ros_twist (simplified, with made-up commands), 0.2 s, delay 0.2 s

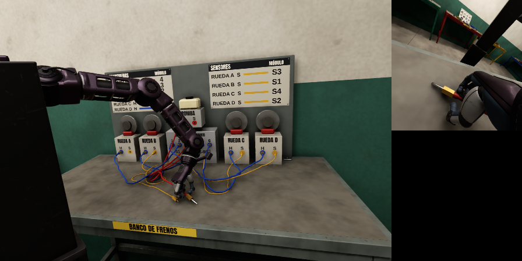R -122 -490 10, -16 -1 -99, -3 100 0, 12, tips 15 22 91, 15 57 91, 6 37 61, -8 34 54, -17 32 49. Base. Camera -701 -34 423, 72 -66 -22, -68 -73 -7

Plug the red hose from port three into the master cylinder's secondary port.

twist: {linear: {x: -0.005, y: -0.001, z: 0.004}, angular: {x: 0.00, y: 0.00, z: 0.00}}
gripper: {position: 0.012}
thumb: {thumb_x: 0.000, thumb_y: 0.000, thumb_z: 0.000}
index: {index_x: 0.000, index_y: 0.000, index_z: 0.000}
middle: {middle_x: 0.000, middle_y: 0.000, middle_z: 0.000}
ring: {ring_x: 0.000, ring_y: 0.000, ring_z: 0.000}
little: {little_x: 0.000, little_y: 0.000, little_z: 0.000}
cmd_vel: {linear: {x: 0.000, y: 0.000}, angular: {z: 0.00}}
